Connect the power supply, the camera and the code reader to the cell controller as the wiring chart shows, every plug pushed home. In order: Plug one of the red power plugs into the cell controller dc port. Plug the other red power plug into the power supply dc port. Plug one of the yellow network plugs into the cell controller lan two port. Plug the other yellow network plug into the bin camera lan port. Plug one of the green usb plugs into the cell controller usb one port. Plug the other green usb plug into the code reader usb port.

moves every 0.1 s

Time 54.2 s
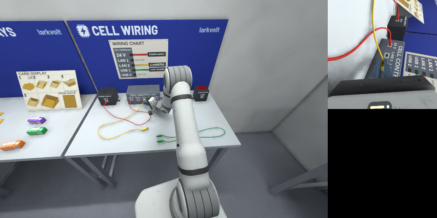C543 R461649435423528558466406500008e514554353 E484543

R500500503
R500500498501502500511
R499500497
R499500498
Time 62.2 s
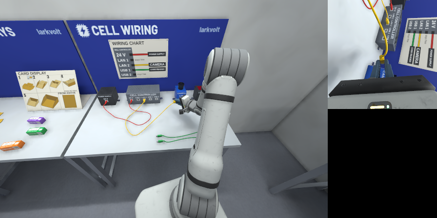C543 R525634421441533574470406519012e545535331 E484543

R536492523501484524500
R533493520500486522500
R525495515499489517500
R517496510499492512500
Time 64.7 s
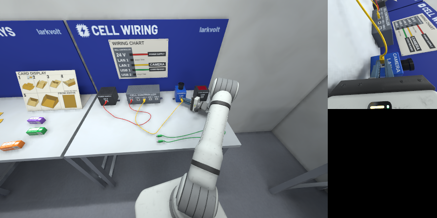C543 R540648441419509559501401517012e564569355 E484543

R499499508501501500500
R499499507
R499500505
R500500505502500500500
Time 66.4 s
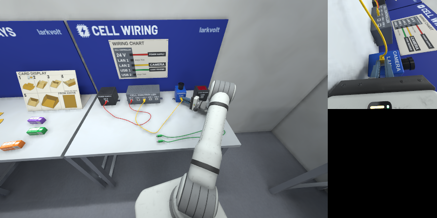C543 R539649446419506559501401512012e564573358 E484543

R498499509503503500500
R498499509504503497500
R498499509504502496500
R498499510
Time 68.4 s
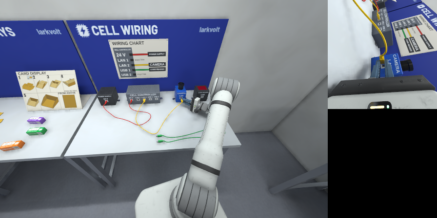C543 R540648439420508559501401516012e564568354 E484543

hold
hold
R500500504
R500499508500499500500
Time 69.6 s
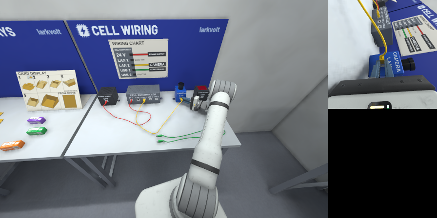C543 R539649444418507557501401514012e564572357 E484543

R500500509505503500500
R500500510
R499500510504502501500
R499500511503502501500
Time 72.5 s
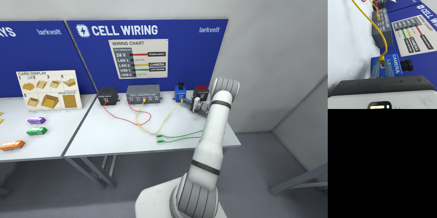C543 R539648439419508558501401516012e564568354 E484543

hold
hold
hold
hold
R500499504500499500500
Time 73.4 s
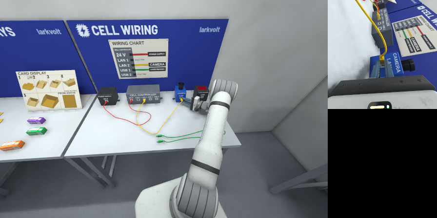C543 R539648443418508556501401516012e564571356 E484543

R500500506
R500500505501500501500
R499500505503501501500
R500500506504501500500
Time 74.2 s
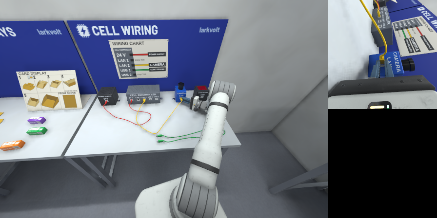C543 R539649445418506557500401511012e564573358 E484543

R499500511
hold
hold
hold
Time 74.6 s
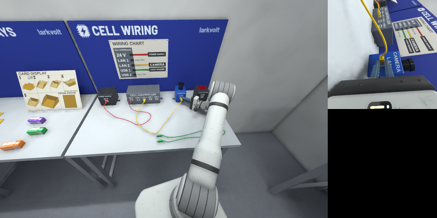C543 R539649446418506557499400510012e564574358 E484543

hold
R499500510502502502500
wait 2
R499500508500502504500
R499499507499502506500
hold
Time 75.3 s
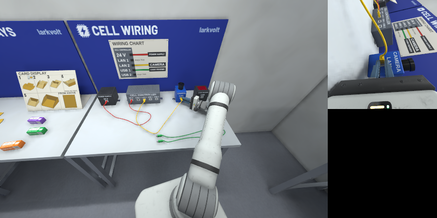C543 R539649445418506556500401511012e564574358 E484543

R499500508
R499500508503503501500
R499500508504502498500
R499500508504502497500
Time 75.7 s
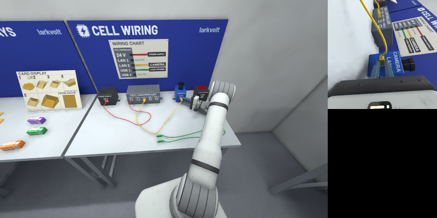C543 R539649446418506557499401510012e564574358 E484543

R499499509
R499499510501503501500
R499499510500503504500
hold
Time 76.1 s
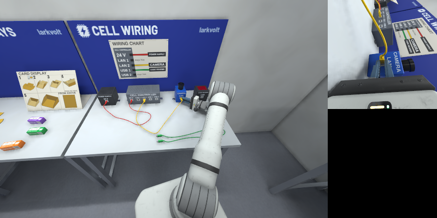C543 R539649446418506556499400509012e564574358 E484543

hold
hold
R499500505502502502510
R499500501502501502500
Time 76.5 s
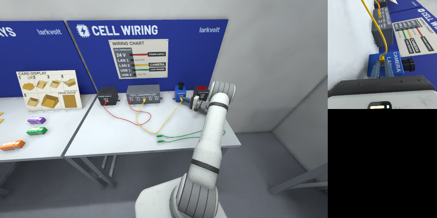C543 R539649445418506556499400509012e564574358 E484543

R500500500
hold
hold
R499501500501500500500
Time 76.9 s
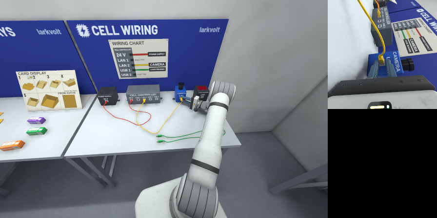C543 R539649445418505557500400508022e564574357 E484543

R498502496505501494500
R497502492508503487500
R496501486507502483500
R496500483503500483500
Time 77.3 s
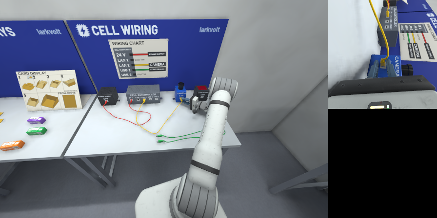C543 R538649441421515560482402500022e563568355 E484543

R497500484501500484500
R497500488501500486500
R498500493501500491500
R499501497500499496500
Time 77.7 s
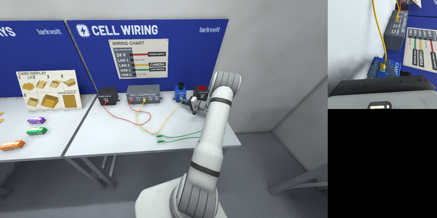C543 R537650437424526560466406499022e560560351 E484543

hold
hold
R499499500500500500493
R498500500500500500487
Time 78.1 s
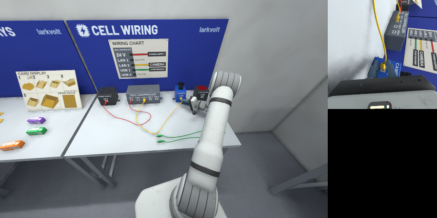C543 R537650437424527559466406499022e560559350 E484543

hold
R499500500
hold
hold
R499500502
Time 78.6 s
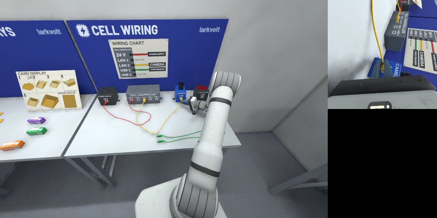C543 R536650437424527559466406499008e560559350 E484543

R500500505
R501499507
R502499509
R501499509500501500500
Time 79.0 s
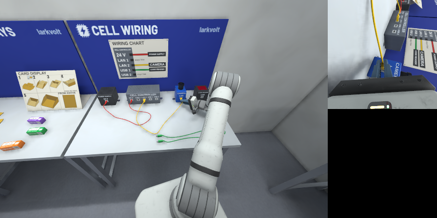C543 R537650439424527559466406499008e560560351 E484543

R500500511
R499500512
R499500510
hold
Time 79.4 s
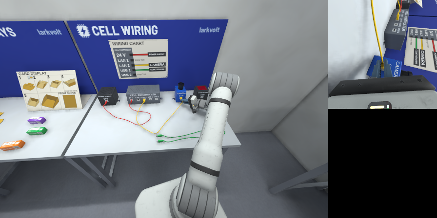C543 R537649441424528559466406500008e560561352 E484543

hold
hold
R499501503
R499501498501501500511
R498501497
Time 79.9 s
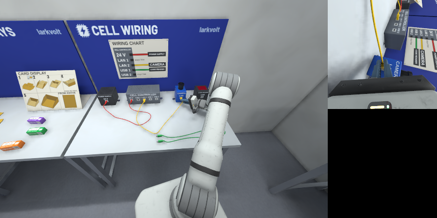C543 R537650439424527559466406499008e560561351 E484543

hold
hold
hold
hold
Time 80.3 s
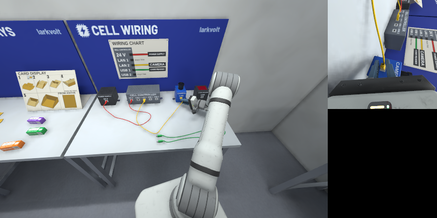C543 R537650439424527559466406499019e560560351 E484543

R502499498
R509495493499500499500
R516489486499500497503
R520474480500500492500
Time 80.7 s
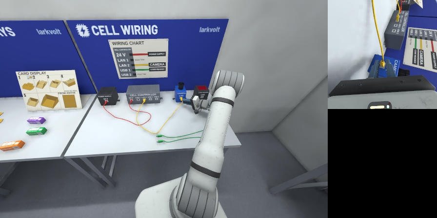C543 R541647435425530559463407500019e561558349 E484543

R517462476502498487500
R504464468503490483500
R490479460503482481500
R480495456504477482500
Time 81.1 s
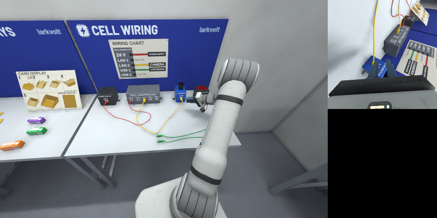C543 R542635422425545549443419488022e558543336 E484543

R474504455504474483500
R472509455505473484500
R472510456507473485500
R473510456508473486500
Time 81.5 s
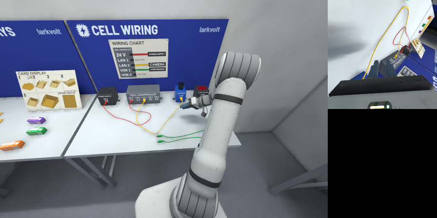C543 R531638404423559526436435459022e552536330 E484543

R474510456509472487500
R474509457510472487500
R474509457512473488503
R474508458513473490500
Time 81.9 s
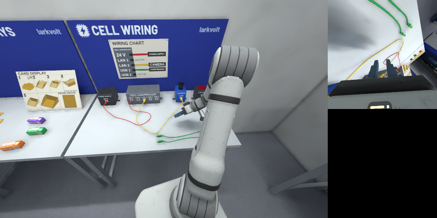C543 R521642386428569508448454428023e545531325 E484543

R475508458513473491500
R476508459514474492500
R475508459515474494500
R475508459515473495500
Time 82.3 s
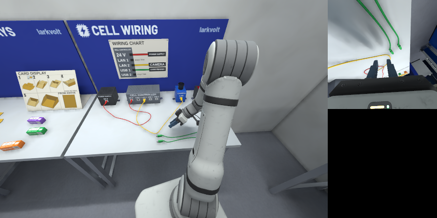C543 R510646369435576497475476406025e538526318 E484543

R476507460515474496500
R477506462515476498500
R479506466513478500500
R484505474510482500500
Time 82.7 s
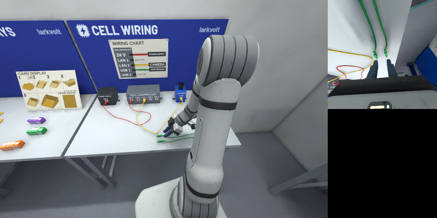C543 R501648355439579492508496400025e533523312 E484543

R489503482507488500500
R495501491504494500500
R498500497
hold
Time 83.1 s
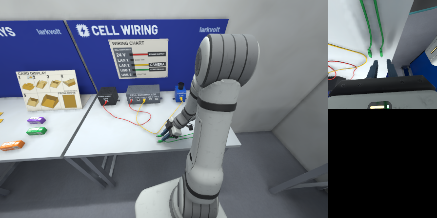C543 R499649351439579491516501401025e531522310 E484543

hold
R495505500
R490511500499500500500
R489516500
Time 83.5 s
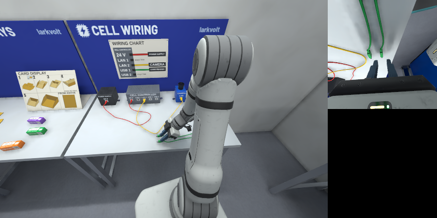C543 R497652351439579490516500401025e530523312 E484543

R491516500
R495515500
R498512500
R500507500
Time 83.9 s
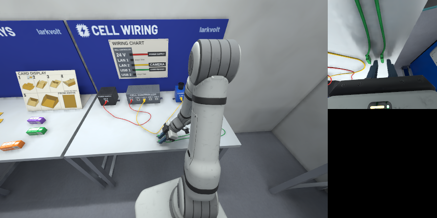C543 R495658351439579490516500401025e529526319 E484543

hold
hold
R500500500500500500475
hold
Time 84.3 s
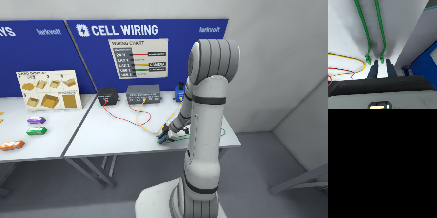C543 R495658351439579490516500401018e529526320 E484543

hold
hold
hold
hold
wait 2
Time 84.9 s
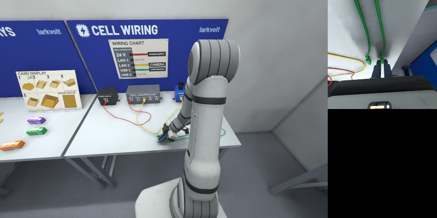C543 R495658351439579490516500401008e529526320 E484543

R500489503500501501500
R499476508499503500500
R497463516496508499500
R494459523492513499500
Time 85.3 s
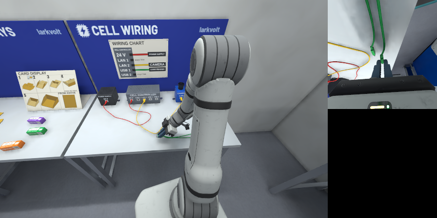C543 R494647356439579492508496400008e529523312 E484543

R493469529486518499500
R492483531481521500500
R492493532479522501500
R491496532478522503500
